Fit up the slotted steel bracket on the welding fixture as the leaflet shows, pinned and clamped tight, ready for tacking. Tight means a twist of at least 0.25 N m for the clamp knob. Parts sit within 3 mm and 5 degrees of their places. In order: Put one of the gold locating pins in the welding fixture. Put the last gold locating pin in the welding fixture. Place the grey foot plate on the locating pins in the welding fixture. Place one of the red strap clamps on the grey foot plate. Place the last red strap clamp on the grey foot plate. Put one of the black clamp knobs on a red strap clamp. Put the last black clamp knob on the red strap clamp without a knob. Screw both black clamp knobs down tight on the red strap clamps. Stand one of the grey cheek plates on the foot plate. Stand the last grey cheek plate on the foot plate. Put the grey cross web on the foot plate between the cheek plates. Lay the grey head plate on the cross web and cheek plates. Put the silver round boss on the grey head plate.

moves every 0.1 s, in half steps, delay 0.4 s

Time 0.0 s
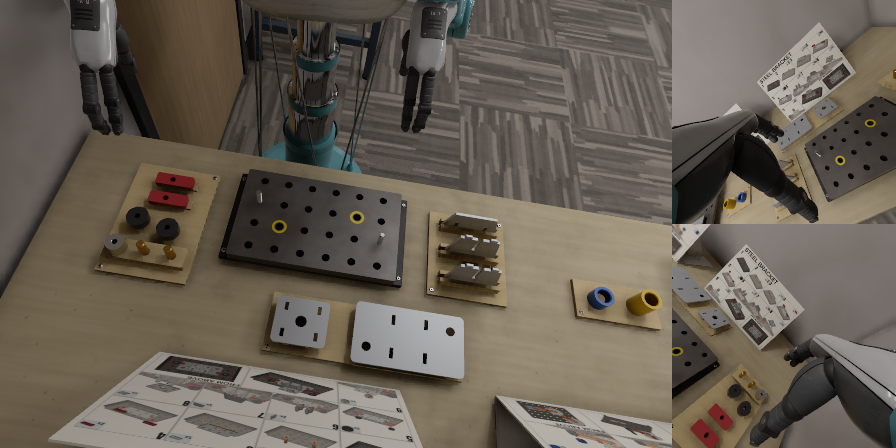C561 R436621364500600500500500400096t515488623i521606624m504606625e408616439 L540622376500600500500500600096t515512623i521394624m504394625e567628439

hold
B502503499
B506509498
B513518495
B519528493
B525536491
B530542489
B534547488
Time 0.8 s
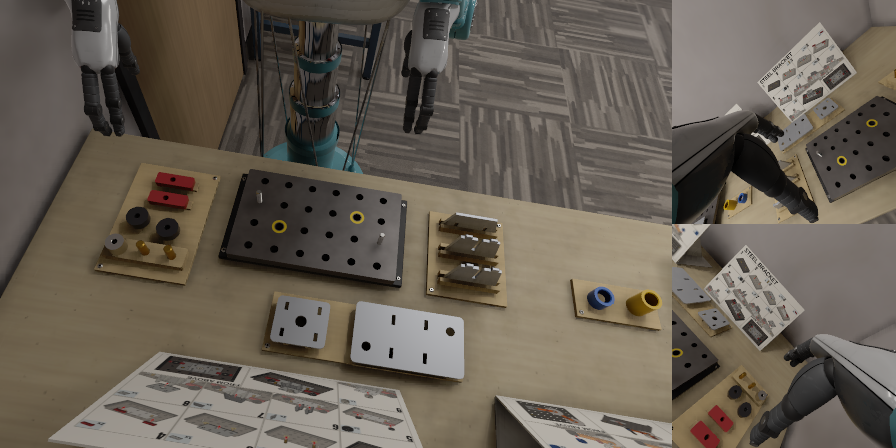C561 R437621363500600500500500400096t515488623i521606624m504606625e410616438 L542622374500600500500500600096t515512623i521394624m504394625e568628438

B536551487
B538553486
B538554486
B537553486
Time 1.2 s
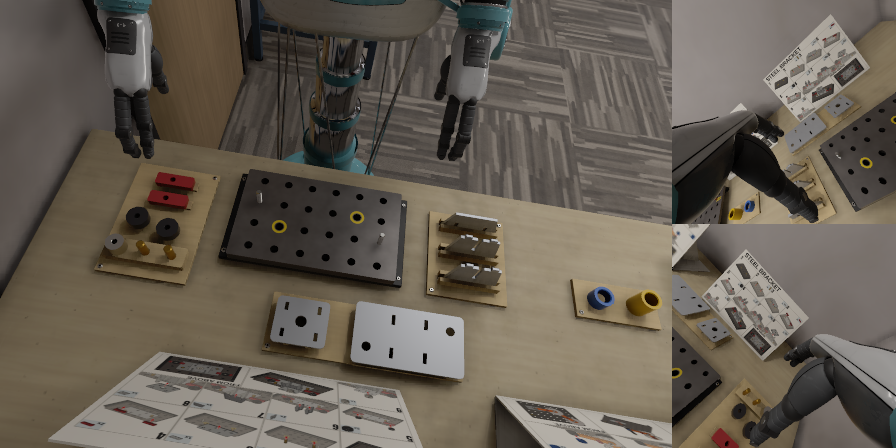C561 R450621354500600500497500400096t515488623i521606624m504606625e423616431 L555622361500600500503500600096t515512623i521394624m504394625e582628426

B535550487
B533545488
B529540490
B523533492
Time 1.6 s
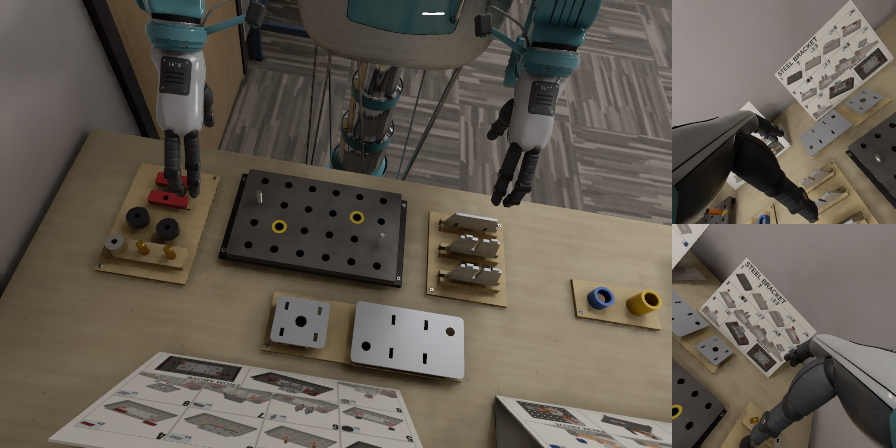C561 R468621339500600500492500400096t515488623i521606624m504606625e444616417 L574622342500600500508500600096t515512623i521394624m504394625e602628406

B517525494
B511516495
B505508498
hold
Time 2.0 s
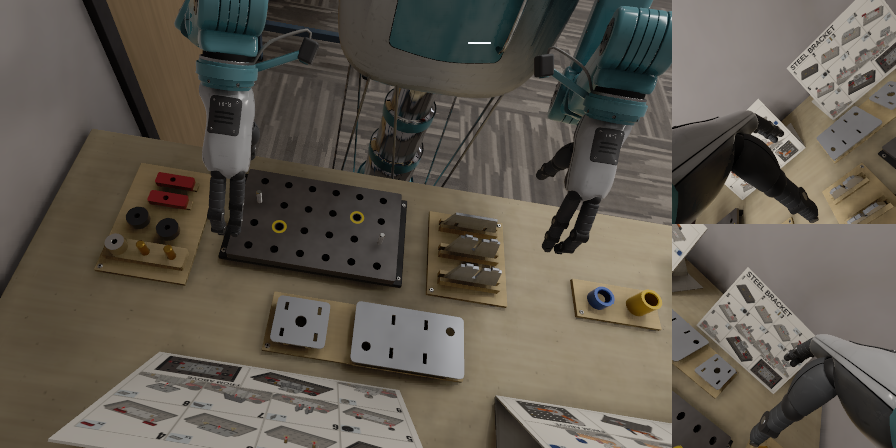C561 R483621326500600500489500401096t515488623i521606624m504606625e462616405 L588622326500600500511500599096t515512623i521394624m504394625e619628388

hold
hold
hold
hold
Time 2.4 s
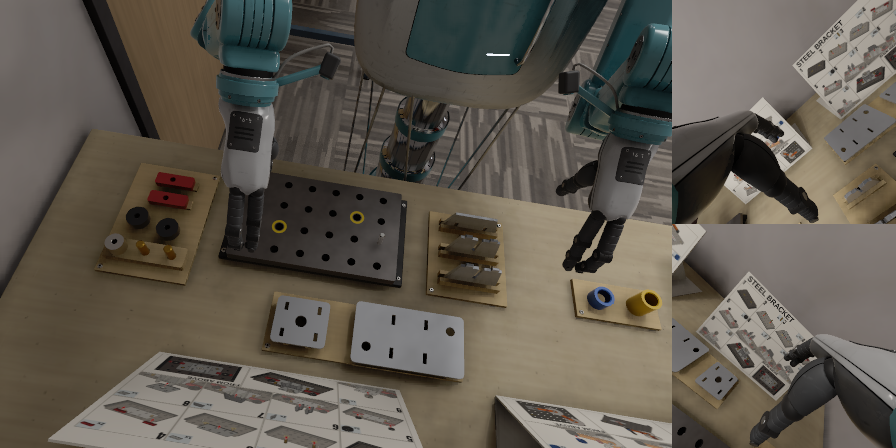C561 R487621322500600500488500401096t515488623i521606624m504606625e469616400 L593622321500600500512500599096t515512623i521394624m504394625e626628381

R500502500 L500502500
R500514500e498512499 L500514500e496514500
R500532500e496530498 L500530500e493534501
R500548500e496542500 L500546500e490548503
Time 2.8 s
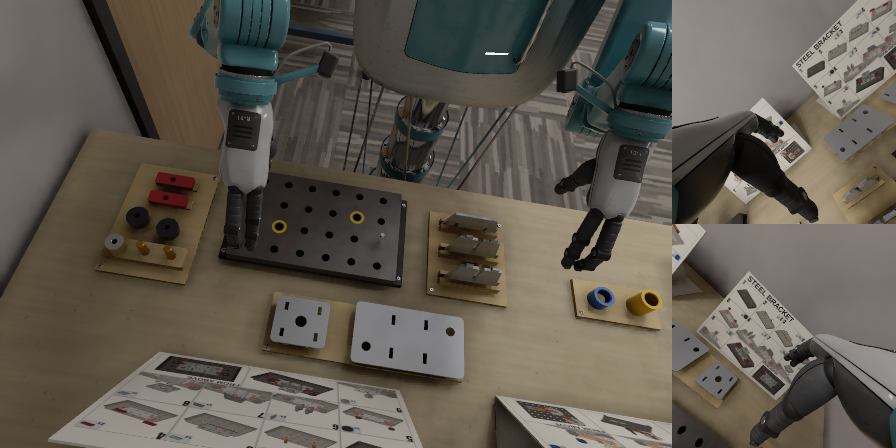C561 R487621323500600500488500401096t515488623i521606624m504606625e469616400 L592622321500600500512500599096t515512623i521394624m504394625e626628382

R501554498e494546504 L498554499e492552508
R500554500e494546504 L498554499e494550508
R500548500e496544500 L500548500e495548502
R500542500e495544496 L502544501e494546500
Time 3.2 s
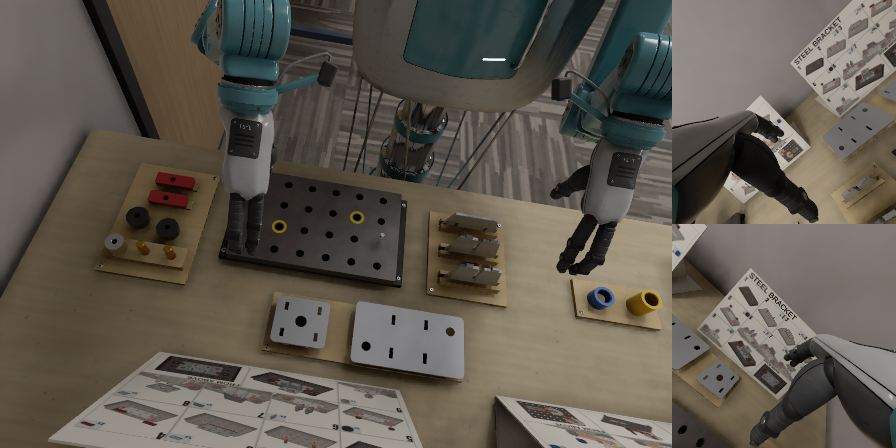C561 R487625323500600500488500401096t515488623i521606624m504606625e468619401 L592627321500600500512500599096t515512623i521394624m504394625e625631382

R500540500e495542496 L500542500e493546497
R500532500e494538493 L500532500e489542491
R500516500e493524491 L500516500e487528490
hold
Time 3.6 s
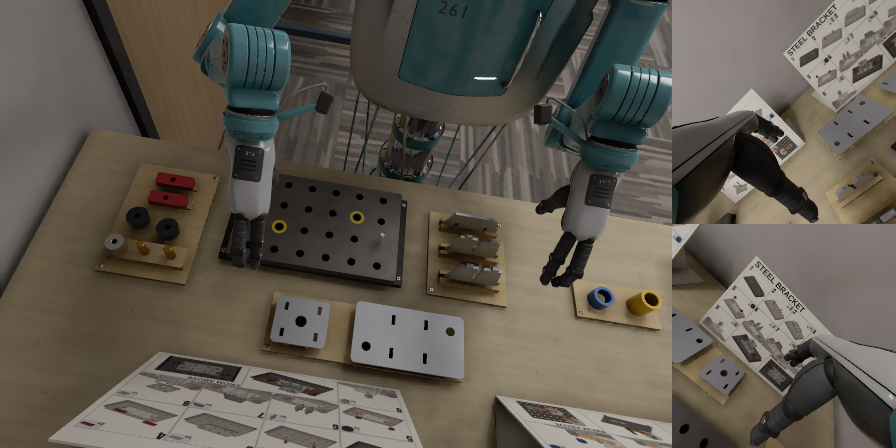C561 R487636323500600500488500401096t515488623i521606624m504606625e467629401 L592637321500600500512500599096t515512623i521394624m504394625e624642383

hold
hold
hold
hold
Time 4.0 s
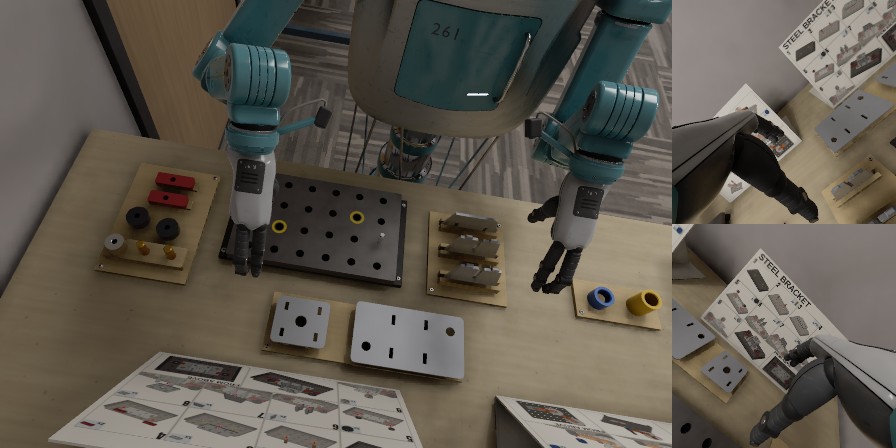C561 R487642322500600500488500401096t515488623i521606624m504606625e466637400 L592643321500600500512500599096t515512623i521394624m504394625e622650382

hold
hold
Li501500500m501500500
Li502500500m502500500
Li502500500
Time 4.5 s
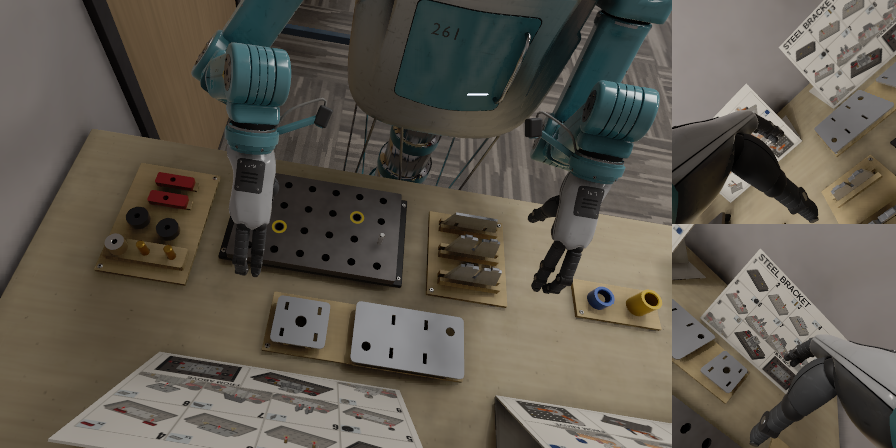C561 R487641323500600500488500401096t515488623i521606624m504606625e466637400 L592643321500600500512500599096t515512623i522395624m505394625e622650382

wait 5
L493494497497502501500
L479480493491508501500e508494486
L461466488482514501500e518488473
L444454488475522503500e524482462
L428444492471528503500e531474452
L415442502470536505500e536464444
L407452516472540504500e544454440
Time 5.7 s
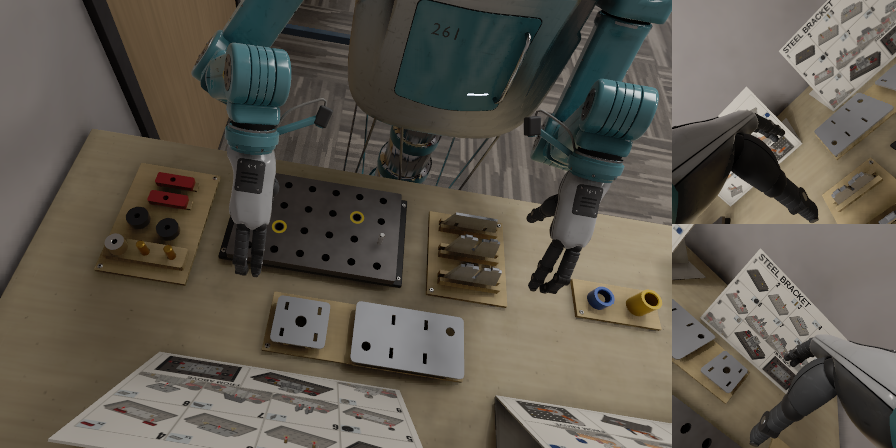C561 R487641323500600500488500401096t515488623i521606624m504606625e466637400 L590641320500600497514503599096t515512623i523394624m506394625e622650381

L408468534478544502500e549446438
L417490548485546500500e555438440
L433514557494544498500e560434444
L453538561505540493500e561428452
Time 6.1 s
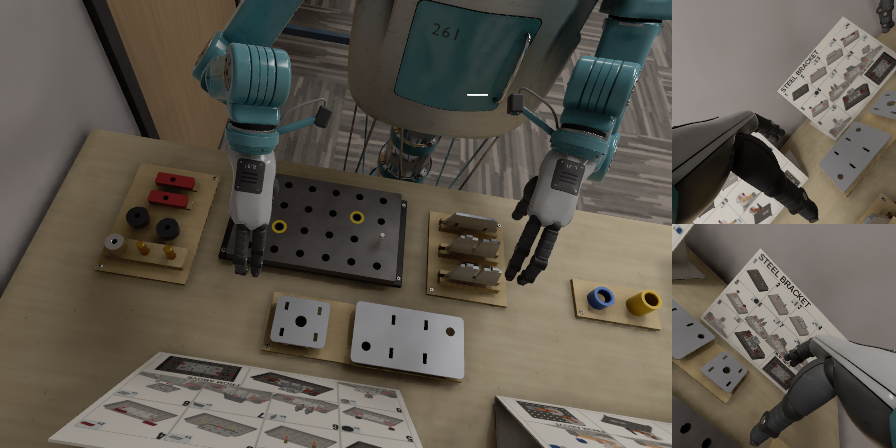C561 R487641323500600500488500401096t515488623i521606624m504606625e466637400 L576630318496597478533522592096t515512623i523394624m506394625e628644371

L479556561513532490500e560426460
L503566555520524489500e561426467
L523570549524516488500e558430474
R500500500 L538566539527508487500e554436483
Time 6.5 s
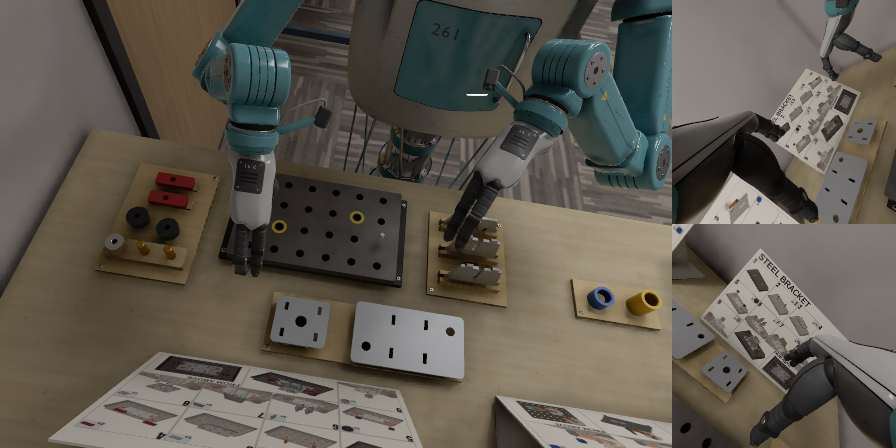C561 R487642323500600500488500401096t515488623i521606624m504606625e466637400 L559627327488594469559532574096t515512623i523394624m506394625e638632358

L544558531526502489500e547444491
L541546526523498490500e539452494
L534534518518498492500e527464498
L523522512513498495500e518476499
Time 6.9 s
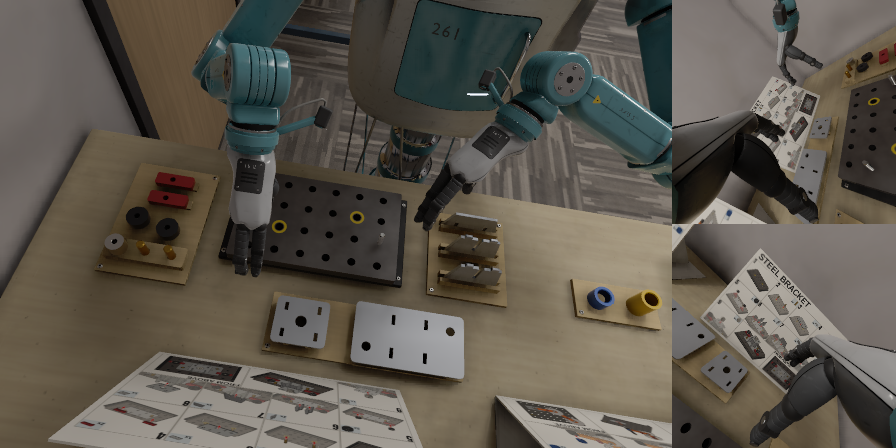C561 R487642323500600500488500401096t515488623i521606624m504606625e466637400 L558640339492598481574519565096t515512623i523394624m506394625e650617351

L513510505
hold
L500500500
hold
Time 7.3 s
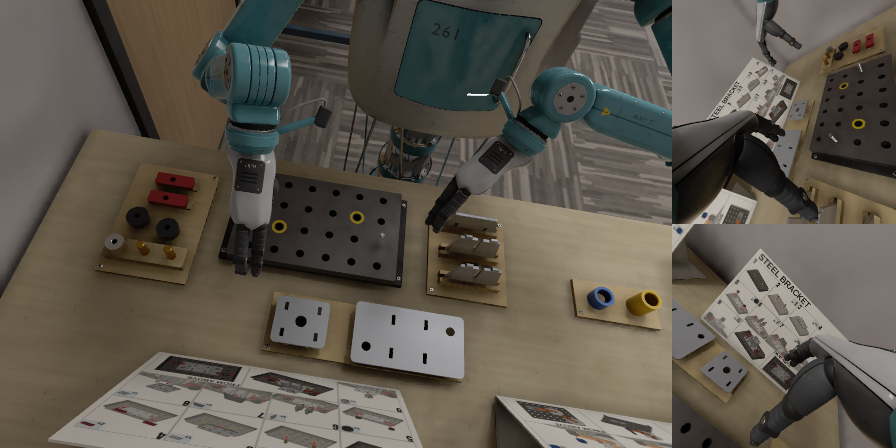C561 R487641323500600500488500401096t515488623i521606624m504606625e466637400 L567650345499600497574503567096t515512623i523394624m506394625e658607350

hold
hold
R478516506t500502501i500498501m500497500 L498526499t500498501i500506501m500503500
R456534512t500508501i500492501m500492500 L499550497500498500500t500492501i500511501m500508500
R435552521t500511501i500489501m500488500 L500556500t500488501i500514500m500512500
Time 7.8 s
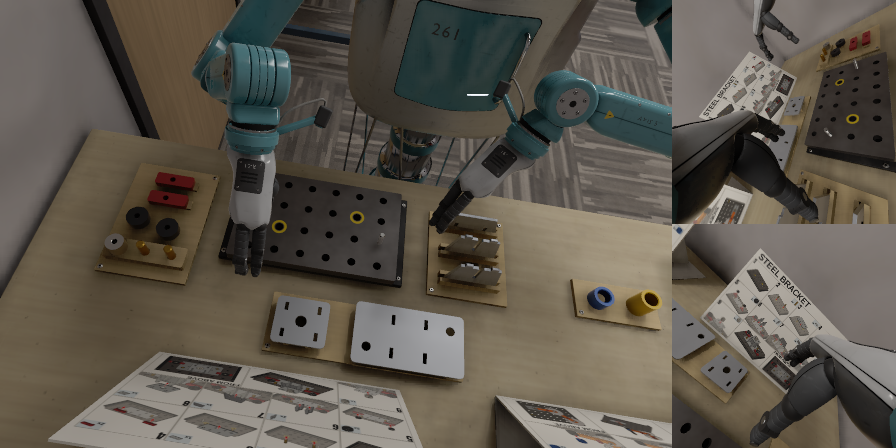C561 R487642323500600500488500401096t515488623i521606624m504606625e466637400 L568652345500600500574500567096t515512623i523394624m506394625e659605350

R425564525t500512500i500488500m500488500 L500548500t500487501i501512500m500512500
R418572527t500512500i500489500m500488500 L500532500i501511500m500512500
R415576523500502500500t500512500i500489500m500488500 L500516500i500506500m500511500
R416574520t500514500i500488500m500488500 Lt500497498i500504500m500505500
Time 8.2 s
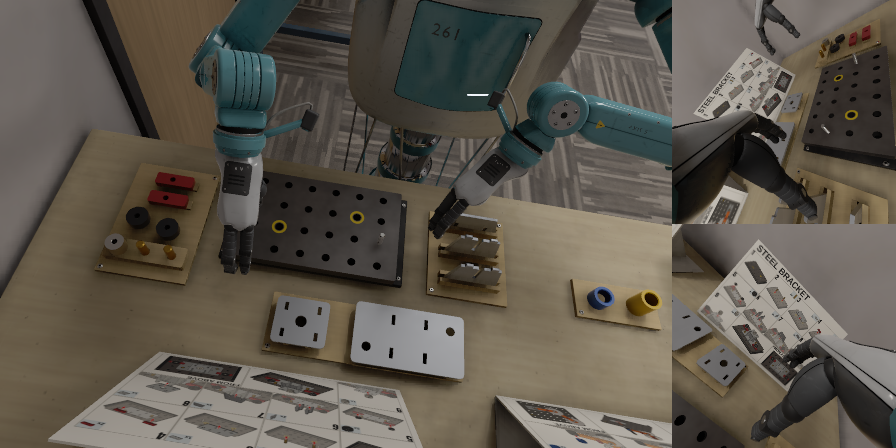C561 R481646324500600500488500401091t515494624i521599626m504600625e464637404 L568658345500600500573500568091t515508624i523404625m506400625e659609351

R421570519t500512500i500489500m500488500 L500502500t500496499i500501500m501500500
R419564523t500501500i500497500m500497500 Lt500493500i500505500m500505499
R421560524t500508499i500494499m500497499 Lt500499500i500501500m500502500
R436550519t499500500i500497500m500498500 Lt500496500i500501500
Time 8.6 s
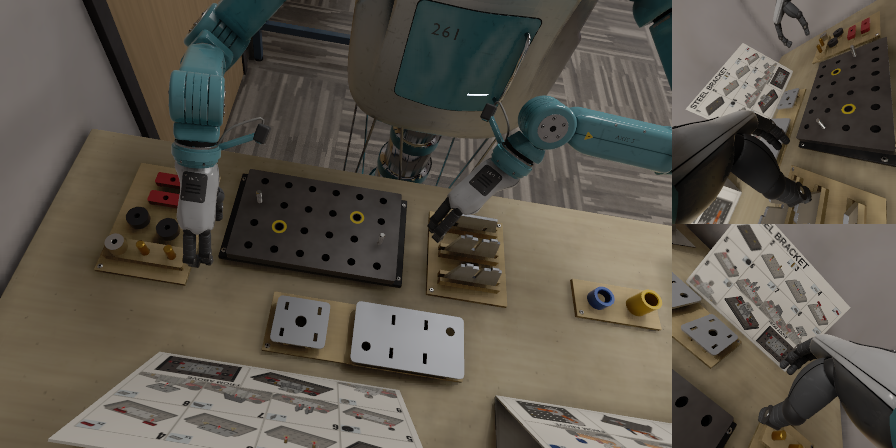C561 R464661329500600500487500401060t515509624i521584626m504584625e459638419 L568664345500600500573500568066t515496625i524416625m506415625e659613353

R457536510t500503500i500496500m500495500 Lt500498500i500498500
R474522505t501505500i500496500m500498500
R487510501t502520496i500488498m500494499
R496504500t500501500i500499500m500499500
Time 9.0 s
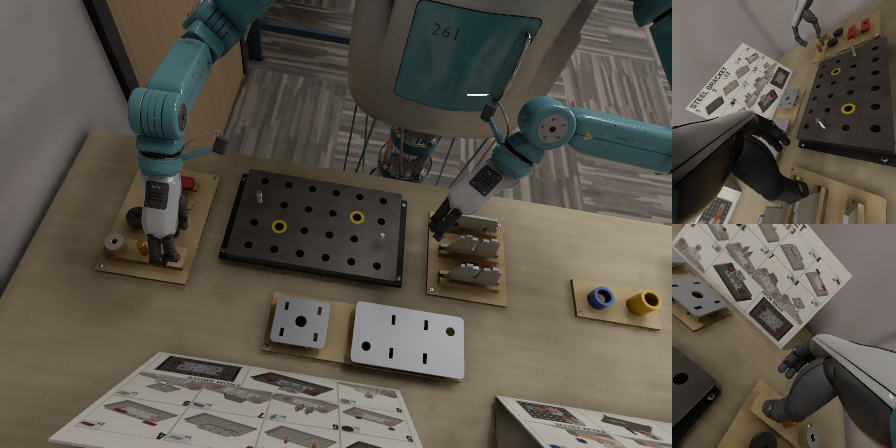C561 R447674334500600500487500401043t515518624i521575625m504577625e457637428 L568664345500600500573500568058t515491625i524419625m506417625e659613353

Ri500504501
Ri500506501
hold
hold
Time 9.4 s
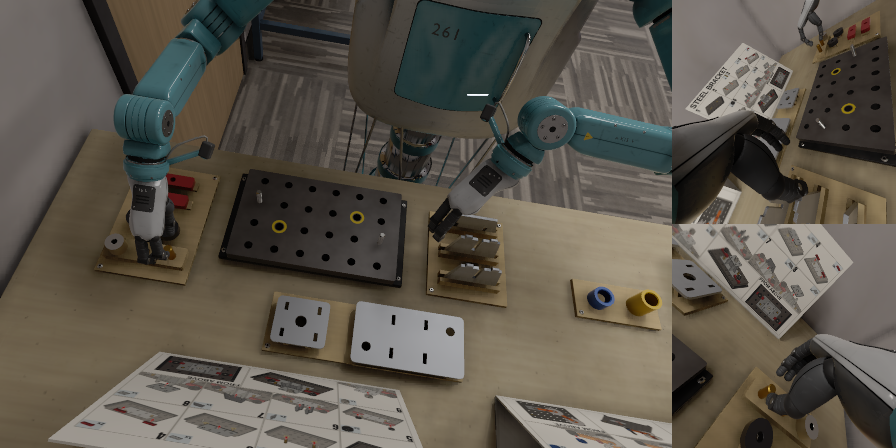C561 R442678335500600500487500401024t516530623i521567624m504572625e457637429 L568664345500600500573500568057t515489625i524418625m506417625e659613353

R498516499
R497532497500502500500
R498536495
R500530496
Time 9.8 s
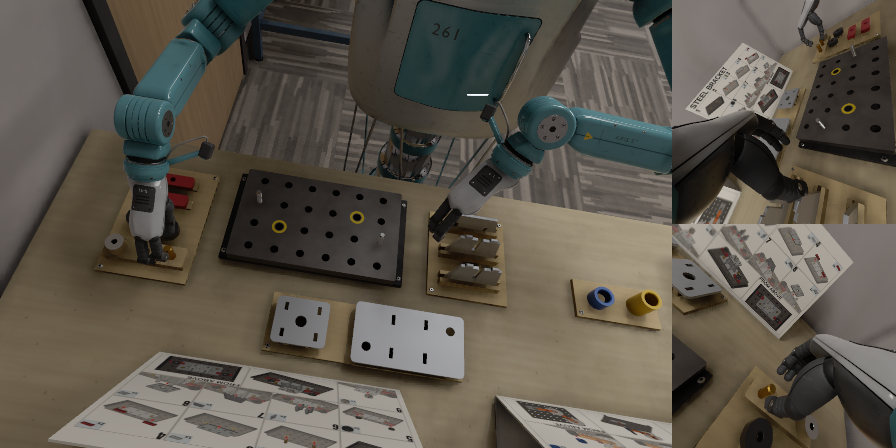C561 R442679335500600500487500401036t515521624i521572625m504573625e457637429 L568664345500600500573500568057t515489625i524417625m506417625e659613353

R501518498
hold
hold
hold
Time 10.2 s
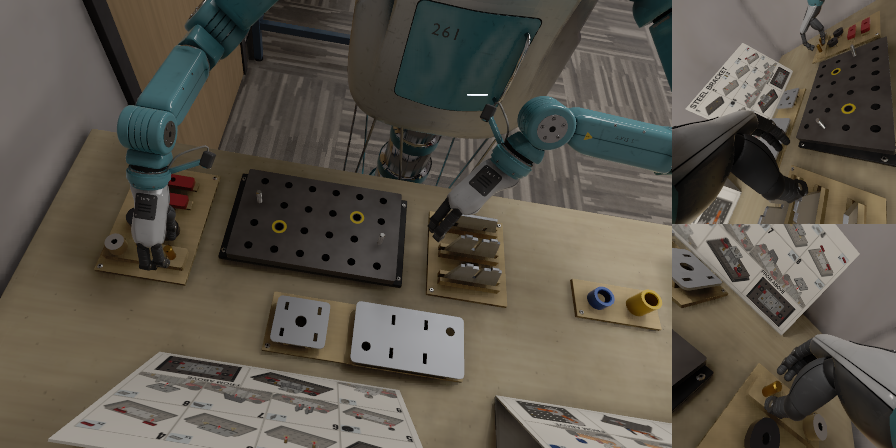C561 R442684334500600500486500401037t515521624i521572625m504573625e458638428 L568664345500600500573500568057t515489625i524417625m506417625e659613353

Rt500506500i500494500m500495500
Rt500511500i500489500m500489500
Rt500512500i500488500m500488500
Rt500511500i500491500m500489500
Rt500503500i500494500m500495500
Rt500499500i500498500m500501500
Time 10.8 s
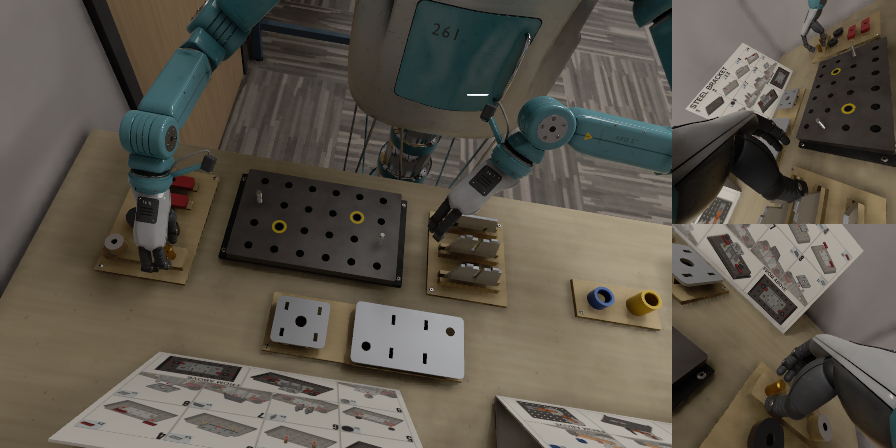C561 R442686334500600500486500401030t515524624i521569626m504570625e459639428 L568664345500600500573500568057t515489625i524417625m506417625e659613353

Rt501504498i500496498m500501499
Rt501510496i499494497m500498498
Rt501511497m500497499
Rt501505499i500496499m500499500
